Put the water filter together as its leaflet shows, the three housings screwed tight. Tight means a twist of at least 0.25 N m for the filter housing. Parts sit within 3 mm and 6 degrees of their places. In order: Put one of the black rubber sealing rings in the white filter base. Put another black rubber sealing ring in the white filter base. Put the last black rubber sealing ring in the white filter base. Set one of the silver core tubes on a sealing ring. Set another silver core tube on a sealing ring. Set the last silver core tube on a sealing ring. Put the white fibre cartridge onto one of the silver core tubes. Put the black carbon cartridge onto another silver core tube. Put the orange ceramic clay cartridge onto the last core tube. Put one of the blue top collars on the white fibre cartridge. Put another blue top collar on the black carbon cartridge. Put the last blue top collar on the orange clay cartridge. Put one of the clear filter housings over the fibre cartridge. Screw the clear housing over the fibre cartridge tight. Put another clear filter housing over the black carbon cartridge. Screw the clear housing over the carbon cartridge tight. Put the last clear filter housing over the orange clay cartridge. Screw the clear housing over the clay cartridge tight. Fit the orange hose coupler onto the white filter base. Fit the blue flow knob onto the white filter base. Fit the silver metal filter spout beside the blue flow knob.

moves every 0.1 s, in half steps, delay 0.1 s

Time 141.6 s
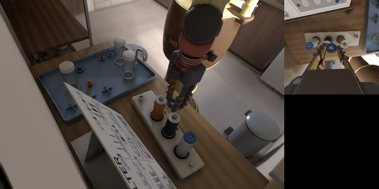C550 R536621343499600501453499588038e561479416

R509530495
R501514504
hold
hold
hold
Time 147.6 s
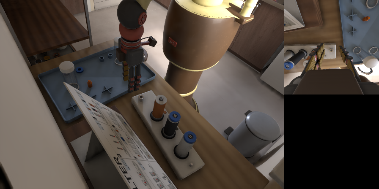C550 R494634378500600499453501588054e537483429

R416536573
R416538575
R416538575
R418538575
R416536573
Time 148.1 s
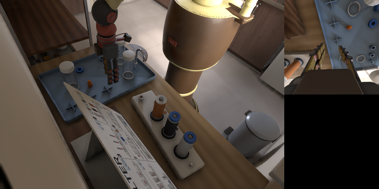C550 R473645396501600499453501588054e521490436

R416536573
R416538575
R416538575
R416538575
R416536573
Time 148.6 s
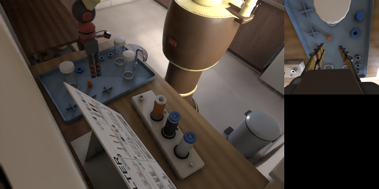C550 R451655415501600500453501588054e507501445

R421534568
R430530559
R448522546
R466514531
R484506517
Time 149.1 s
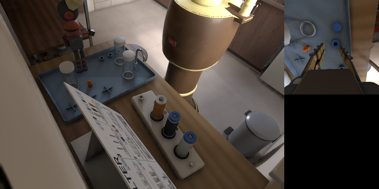C550 R433664431501600499453501588054e495512455

R495500505
hold
hold
hold
hold
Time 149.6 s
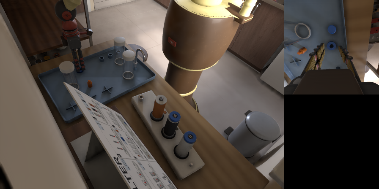C550 R430665433500600500453500588054e494514456

R504496497
hold
hold
hold
R502512500
R502526500
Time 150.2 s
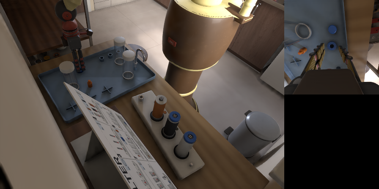C550 R430665432500600500453500588054e494514455

R504532501
R500522500500500500500
hold
R502500500
hold
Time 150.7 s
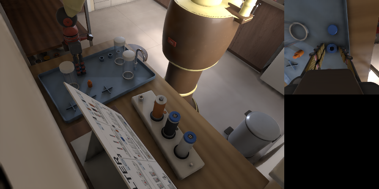C550 R430671432500600500453500588054e492519455

R504496501500500500477
hold
hold
hold
hold
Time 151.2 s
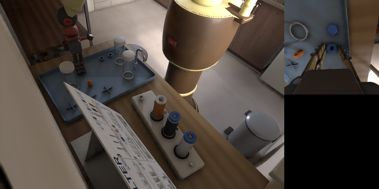C550 R430671432500600500453500588045e492519455

hold
hold
hold
R502498500500500500491
hold
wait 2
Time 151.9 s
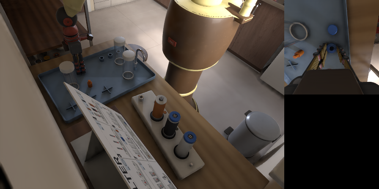C550 R430671432500600500453500588037e492519455

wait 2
R504482499
R506464497
R516434487
R533416477
R553408462
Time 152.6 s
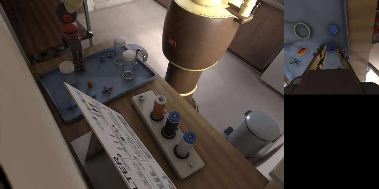C550 R431665431500600500453500588037e494514455

R570414451
R579424444
R582432439
R586440437
R590444436
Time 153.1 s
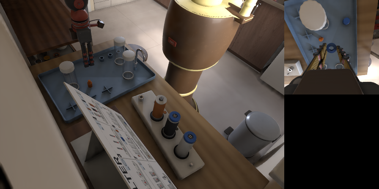C550 R448645419499600500453500588037e508494450

R592448436
R592450436
R592454436
R591456434
R591458434
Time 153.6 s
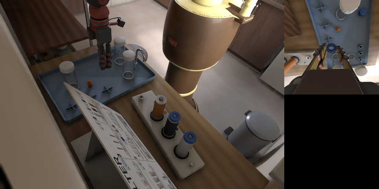C550 R470633403499600500453500588037e524482443

R591458434
R593460434
R593462434
R593466434
R593468434
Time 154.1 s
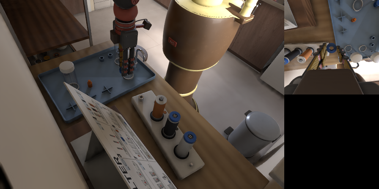C550 R493623386499600500453499588037e540474437

R595474431
R597480431
R595494433
R588508436
R572530451
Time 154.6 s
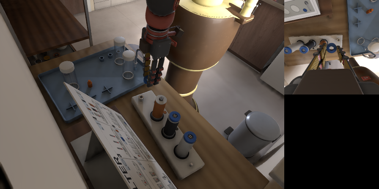C550 R517618368499600500453499588037e553472430

R549542464
R526542484
R510530497
R502514502
hold
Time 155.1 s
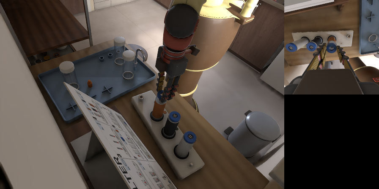C550 R528627359500600500453500588037e556478422

R502496502
hold
hold
hold
R499496504
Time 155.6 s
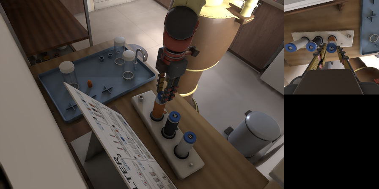C550 R528628359500600500453500588037e556478422

R497496507
hold
hold
hold
R501500504
R501504506
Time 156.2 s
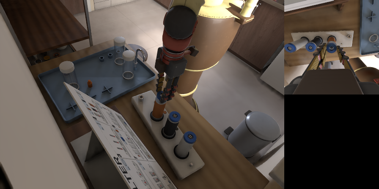C550 R528628360500600500453500588037e556478422

R501510506
R501510504
R500508500
R498504500
R500502500
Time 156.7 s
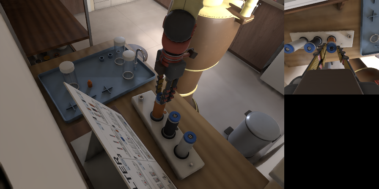C550 R528631360500600500453500588037e555480421

R504500501
R505500503
R505500505
R503500508
R499500508
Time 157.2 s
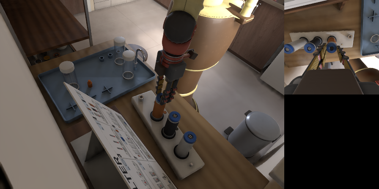C550 R528631360500600500453500588037e555480420

R497500507
R496498503
R498496500
R500496498
R502498500
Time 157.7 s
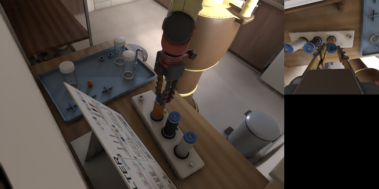C550 R528632360501600500453500588037e555480420

R504498499
R502500502
R501502504
R499502504
R501502504
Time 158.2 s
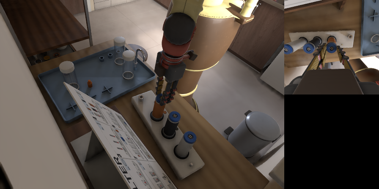C550 R528633360500600500453500588037e555481420

R501500504
hold
hold
R501500504500500500515
R501500504500500500513
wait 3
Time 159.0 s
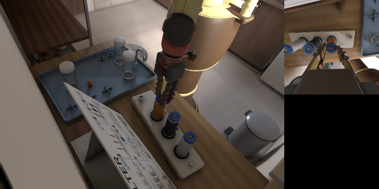C550 R528633360500600500453500588038e555481420

hold
hold
hold
R501490504
R499478506
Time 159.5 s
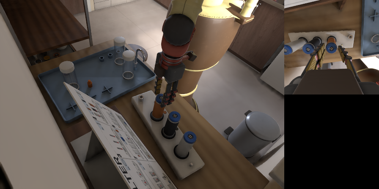C550 R528633360500600500453500588050e555481420

R494462515
R487452532
R472452557500500500526
R460462583
R452478598
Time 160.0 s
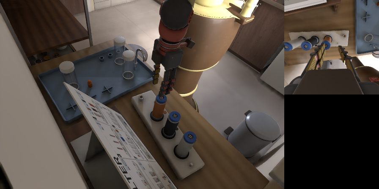C550 R524624368500600500453501588050e555474427

R449492605
R449504605
R449508605
R449512605
R449516605
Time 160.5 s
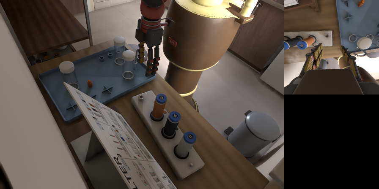C550 R511624394501600499453501588072e549469440

R449516605
R449516605
R454514600
R458512587
R467508566
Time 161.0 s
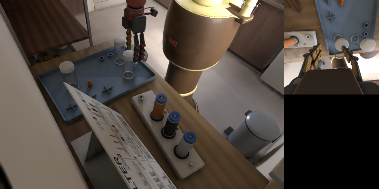C550 R498628419501600499453501588076e541469451

R478506544
R489502524
R498500510
R499498504
hold
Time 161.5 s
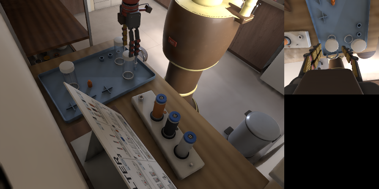C550 R494630427501600500453500588076e537469456

hold
R500512502
R500526502
R500536502
R500534502
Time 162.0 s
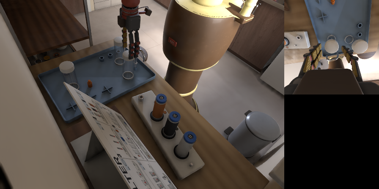C550 R494634427501600500453500588076e535471455

R501528504
R503520504
hold
hold
hold
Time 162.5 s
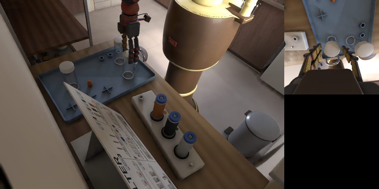C550 R494640427501600500453500588076e532476452

R500498502500500502469
hold
hold
hold
hold
hold
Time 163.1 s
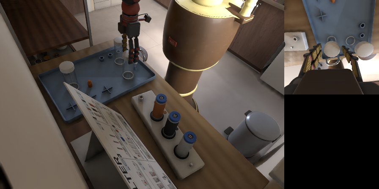C550 R494640426500600501453499588076e532476452

hold
hold
hold
hold
hold
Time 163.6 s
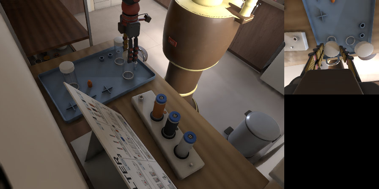C550 R494640427500600500453499588057e532476452

hold
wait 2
R501482504
R502462502
R503428495
R509402491
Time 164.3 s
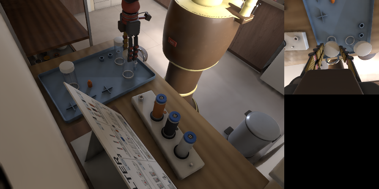C550 R494637426500600500453499588057e534473453

R515386478
R521386465500500498500
R527392448
R533400434
R539412423
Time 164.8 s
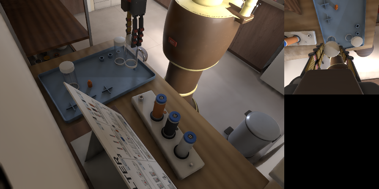C550 R498611419499600500453500588057e550459460

R544422417
R547432410
R551438406
R552448401
R553456397
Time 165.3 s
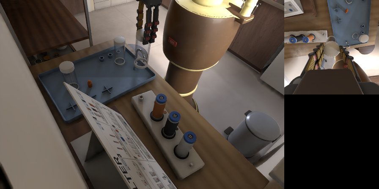C550 R509593398499600501453499588057e560454458

R555466397
R555474395
R557484394
R557492392
R557498392
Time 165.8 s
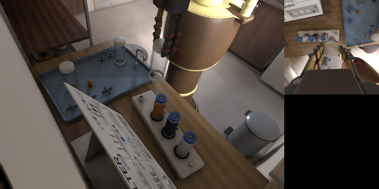C550 R523585371500600501453499588057e564456447

R557506392
R557514394
R557520394
R557524396498500500500
R556528399
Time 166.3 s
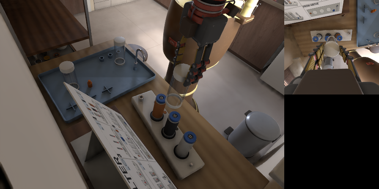C550 R536588344500600501453499588057e566464429

R549530410
R541528425
R531518447
R520510469
R508502489
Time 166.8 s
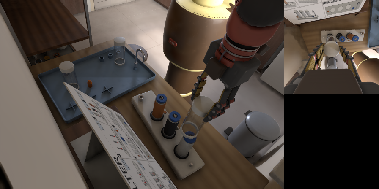C550 R548595322499600501453498588057e569476413

hold
hold
R500500502
R502506500500498500500
R502510500500482500500
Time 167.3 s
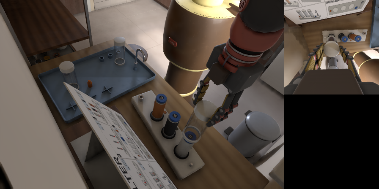C550 R549596320500600500453500588057e569477412

R500510502500460500500
R501510504500426500500
R501512504500398498500
R503518504500382498500
R500524502498378500500
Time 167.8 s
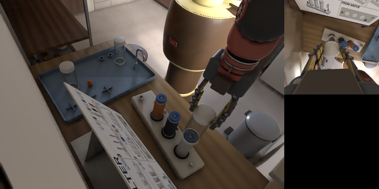C550 R549600320500600501418499557057e569479410

R503530504498376500500
R503532504498376500500
R503536504500376500500
R501538504500376500500
R501542504498376500500
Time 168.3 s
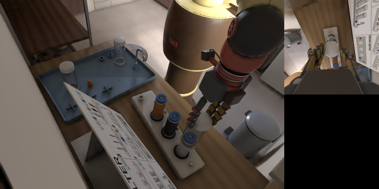C550 R549609319500600500411500454057e569483407

R501542504498376500500
R503538506498376500500
R503534504498376500500
R501530506500376500500
R501526506500376500500
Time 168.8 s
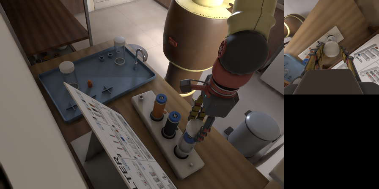C550 R549620320500600499500499400057e568488404

R501520504500376500500
R501516504500384498500
R501510504500408498500
R499506504498438500500
R499504504498468500500
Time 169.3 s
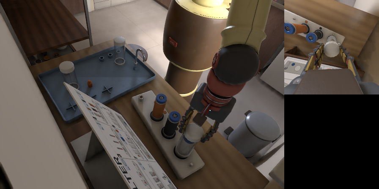C550 R549626320500600500584500446057e567492402

R501504506
R501506504500498500500
R500506502
hold
hold
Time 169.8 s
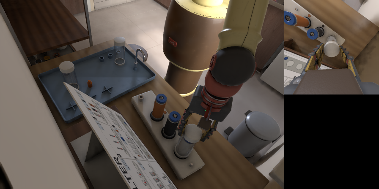C550 R549628320500600499591499459057e567493401

R502504502500544500500
R502504502500586500500
R502504502502610500500
R502504502502612500500
R502504502502614500500
